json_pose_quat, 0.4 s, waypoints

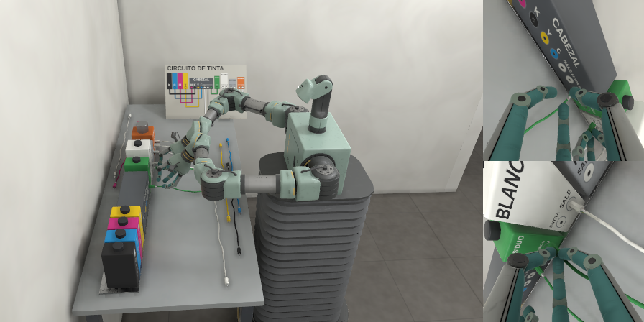R 606 -243 85, 64 0 -77, -77 0 -64, 12, tips 0 -22 147, 9 -5 145, -6 -6 144. L 605 -100 112, 65 0 -76, 76 -1 65, 24, tips 0 20 147, 18 -10 146, -18 -10 147. Base. Camera 475 1329 1181, -11 -82 -56, -99 10 4
{"right": {"position": [0.606, -0.243, 0.085], "rotation": [0.242, -0.664, 0.665, -0.243], "gripper": 0.012, "thumb": [0.000, -0.022, 0.147], "index": [0.009, -0.005, 0.145], "middle": [-0.006, -0.006, 0.144]}, "left": {"position": [0.605, -0.100, 0.112], "rotation": [0.243, 0.666, 0.662, 0.243], "gripper": 0.024, "thumb": [0.000, 0.020, 0.147], "index": [0.018, -0.010, 0.146], "middle": [-0.018, -0.010, 0.147]}, "base": [0.000, 0.000, 0.000]}

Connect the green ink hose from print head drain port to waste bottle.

{"right": {"position": [0.615, -0.219, 0.061], "rotation": [0.241, -0.664, 0.665, -0.242], "index": [-0.005, -0.008, 0.138], "middle": [0.007, -0.009, 0.136]}, "left": {"position": [0.604, -0.038, 0.113], "rotation": [0.241, 0.666, 0.662, 0.244], "thumb": [0.000, 0.020, 0.146], "index": [0.017, -0.010, 0.146]}}
